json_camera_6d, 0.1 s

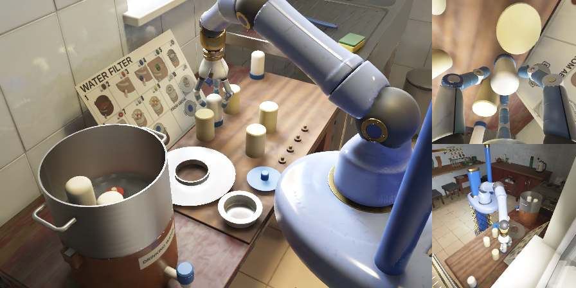R -5 -140 1320, 2 78 62, -79 -37 49, 58, tips 0 -37 147, 32 18 147, -32 19 147. Base. Camera 805, -1 -79 -62
{"arm": {"position": [-0.005, -0.140, 1.320], "rotation": [-0.619, 0.496, -0.610, -0.786, -0.372, 0.494], "gripper": 0.058, "thumb": [0.000, -0.037, 0.147], "index": [0.032, 0.018, 0.147], "middle": [-0.032, 0.019, 0.147]}, "base": [0.000, 0.000, 0.000]}

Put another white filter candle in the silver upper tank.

{"arm": {"position": [-0.005, -0.140, 1.320], "rotation": [-0.618, 0.496, -0.610, -0.786, -0.372, 0.494], "gripper": 0.048, "thumb": [0.000, -0.032, 0.147], "index": [0.028, 0.015, 0.147], "middle": [-0.028, 0.016, 0.147]}, "base": [0.000, 0.000, 0.000]}
